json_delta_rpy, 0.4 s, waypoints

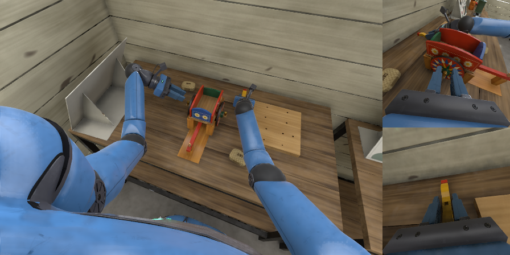R 816 0 22, 87 5 -50, 6 -100 0, 31. L 618 272 125, 22 -84 -50, -97 -26 -1, 24. Base. Head 21 55. Camera 98 26 691, 53 21 -82, 36 -93 0

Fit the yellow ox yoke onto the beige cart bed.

{"right": {"position": {"x": -0.6, "y": 0.3, "z": 2.8}, "grip": 0.00}, "left": {"position": {"x": -0.1, "y": -0.1, "z": 0.1}}}
